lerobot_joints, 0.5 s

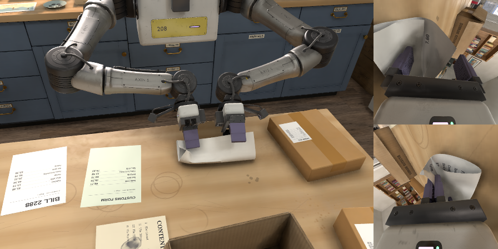R joints 79 26 -97 110 26 -81 7, 571 -48 906, 77 2 -64, -64 5 -77, 2. L joints 79 30 -100 110 14 -72 3, 599 66 915, 86 -10 -49, 49 -5 87, 90. Torso joints 281. Base. Camera 1201 -194 1503, -76 16 -63, 19 98 1
{"right_j1.pos": 78.9, "right_j2.pos": 25.9, "right_j3.pos": -97.3, "right_j4.pos": 110.3, "right_j5.pos": 25.7, "right_j6.pos": -80.8, "right_j7.pos": 6.6, "right_grip.pos": 2, "left_j1.pos": 79.5, "left_j2.pos": 30.0, "left_j3.pos": -100.2, "left_j4.pos": 109.7, "left_j5.pos": 13.8, "left_j6.pos": -71.5, "left_j7.pos": 3.1, "left_grip.pos": 96, "t1.pos": 280.7, "forward.pos": 0.0, "left.pos": 0.0, "turn_left.pos": 0.0}

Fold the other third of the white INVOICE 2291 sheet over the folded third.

{"right_j1.pos": 77.7, "right_j2.pos": 26.2, "right_j3.pos": -98.8, "right_j4.pos": 115.0, "right_j5.pos": 19.9, "right_j6.pos": -84.5, "right_j7.pos": 9.7, "right_grip.pos": 0, "left_j1.pos": 79.6, "left_j2.pos": 30.0, "left_j3.pos": -101.5, "left_j4.pos": 110.2, "left_j5.pos": 11.1, "left_j6.pos": -71.7, "left_j7.pos": 5.1, "left_grip.pos": 100, "t1.pos": 280.3, "forward.pos": 0.0, "left.pos": -0.1, "turn_left.pos": 0.0}
